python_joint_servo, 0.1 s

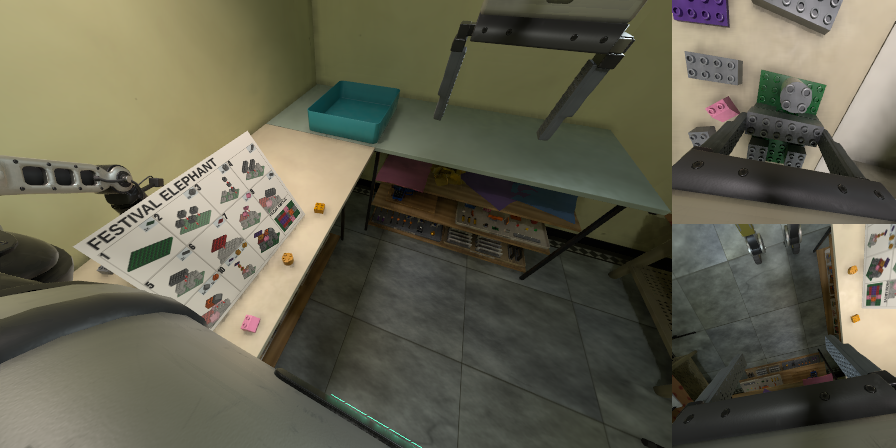R joints 104 11 -71 77 -81 114 -110, 444 -24 1219, 0 0 -100, 0 100 0, 110. L joints 48 91 -92 71 -71 49 -24, 251 638 830, 0 0 -100, 5 -100 0, 94. Torso joints 478. Base. Head 25 50. Camera 110 32 1346, 58 27 -77, 42 -91 0
right.servo_j([1.813, 0.200, -1.240, 1.345, -1.408, 1.986, -1.923])
right.gripper.move(0.110)
left.servo_j([0.831, 1.588, -1.599, 1.235, -1.247, 0.857, -0.426])
left.gripper.move(0.094)
torso.move(0.478)
base.move(0.000, 0.000, 0.000)
head.move(0.437, 0.873)

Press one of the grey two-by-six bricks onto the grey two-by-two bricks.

right.servo_j([1.813, 0.199, -1.240, 1.343, -1.408, 1.986, -1.924])
left.servo_j([0.833, 1.588, -1.596, 1.241, -1.266, 0.868, -0.409])
left.gripper.move(0.084)
